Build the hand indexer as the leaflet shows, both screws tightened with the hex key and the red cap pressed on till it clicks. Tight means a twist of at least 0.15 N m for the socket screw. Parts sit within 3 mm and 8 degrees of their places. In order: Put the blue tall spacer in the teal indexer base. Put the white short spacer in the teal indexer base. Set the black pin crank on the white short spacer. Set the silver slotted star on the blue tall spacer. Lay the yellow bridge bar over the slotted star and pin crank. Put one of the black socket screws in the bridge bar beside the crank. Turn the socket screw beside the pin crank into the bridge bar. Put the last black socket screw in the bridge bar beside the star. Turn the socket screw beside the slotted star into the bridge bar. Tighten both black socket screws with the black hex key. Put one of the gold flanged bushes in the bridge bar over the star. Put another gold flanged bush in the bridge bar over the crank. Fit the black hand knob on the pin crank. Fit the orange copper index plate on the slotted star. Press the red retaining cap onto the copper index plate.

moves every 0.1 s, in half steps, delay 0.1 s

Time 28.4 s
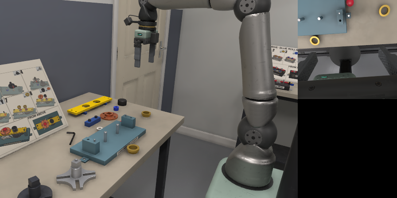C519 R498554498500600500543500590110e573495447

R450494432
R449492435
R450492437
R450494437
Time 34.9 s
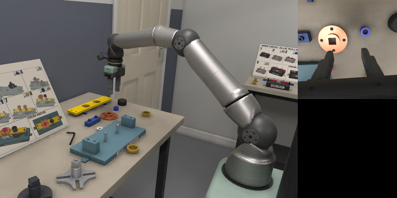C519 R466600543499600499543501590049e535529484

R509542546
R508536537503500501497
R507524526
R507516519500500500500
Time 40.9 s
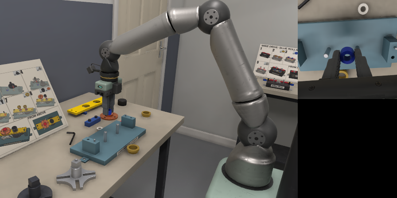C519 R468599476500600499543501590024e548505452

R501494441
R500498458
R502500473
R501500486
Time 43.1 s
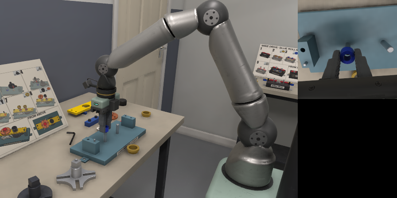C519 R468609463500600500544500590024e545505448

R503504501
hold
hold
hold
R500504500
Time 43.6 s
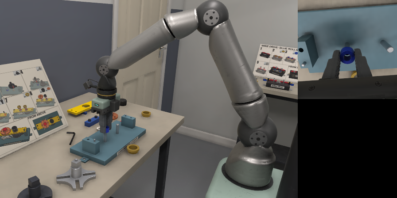C519 R469610463500600500544500590024e545505448

R500508500
R500510500
R500512500
R501510502
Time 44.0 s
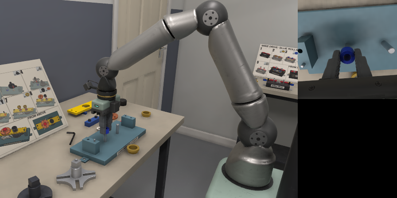C519 R469611463500600500544500590024e545505448

R503510501
R503510501
R501512502
R503512501
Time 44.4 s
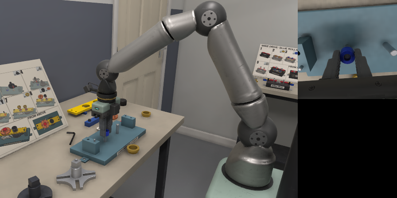C519 R469613463499600500544500590024e544506448

R503512501
R503514501
R502514499
R502512499
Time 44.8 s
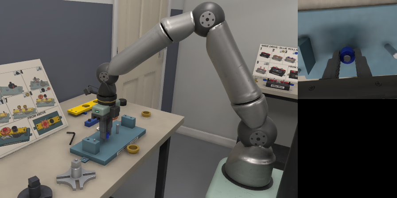C519 R469616463499600500544500590024e543507448

R503510501
R502512499
R502512499
R502508499
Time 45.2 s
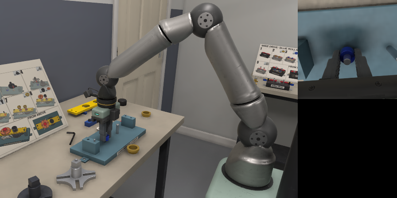C519 R469618463499600500544500590024e542507449

R502506499
hold
R503504501
R503504501
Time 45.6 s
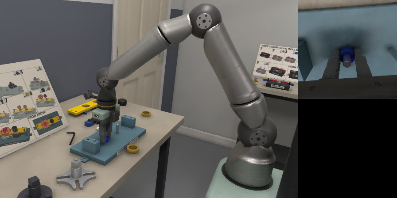C519 R469620463499600500544500590024e541508449

R503506501
hold
R500506500
hold
R500500500
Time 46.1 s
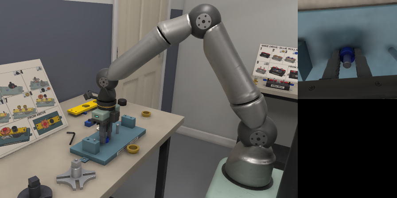C519 R469620463500600500544500590024e541508449

hold
hold
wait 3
R500500500500500500516
hold
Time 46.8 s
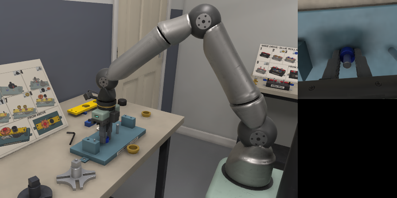C519 R469620463500600500544500590027e541508449

hold
hold
R501492502
R501482502
R500472500
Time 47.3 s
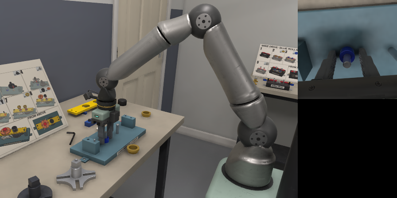C519 R469620463500600500544500590040e541508449

R500466500
R498456501
R495450508
R487456536
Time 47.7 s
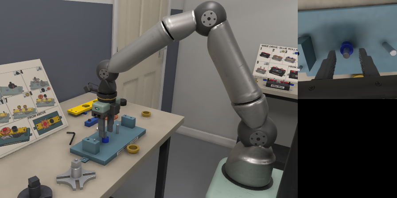C519 R469613463500600500544500590040e545505448

R478468565
R476490576
R474504572500498500500
R475510571
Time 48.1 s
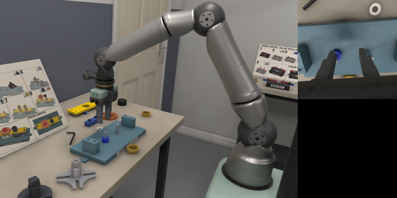C519 R465605475500600500544500590040e543507452

R477510570
R481506561
R483506550
R490504537
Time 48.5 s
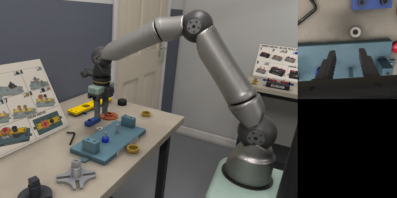C519 R460607490500600500543500590040e537513459

R492502526
R496500512
hold
hold
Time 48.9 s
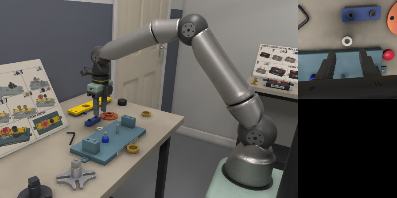C519 R458607496500600500543500590040e535515462

hold
R500508500
R500518500
R500526500
R502532499
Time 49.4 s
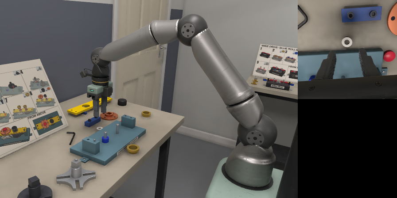C519 R458608496500600500543500590040e535516462

R502542499
R502552499500500500497
R500548500
R500538500
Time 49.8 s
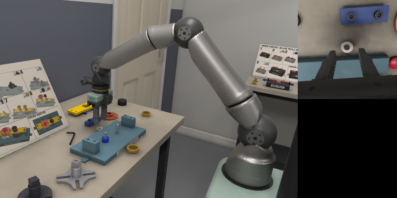C519 R458618496500600500543500590037e532519464

R499528498
R499520498
hold
hold
